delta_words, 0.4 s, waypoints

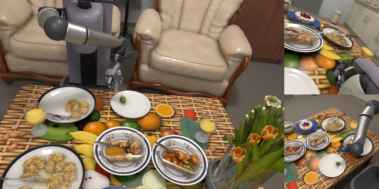R -29 637 794, 29 93 -23, -59 -2 -81, 29, tips 13 9 93, 13 65 92, 5 37 62, -9 34 55. Camera 1202, 9 64 76, 99 -14 0

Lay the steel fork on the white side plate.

R left 36 up 17 near 18 tipnear 2 cw 22 tipright 1 close 14t500508497i500491500m500500500r500500500
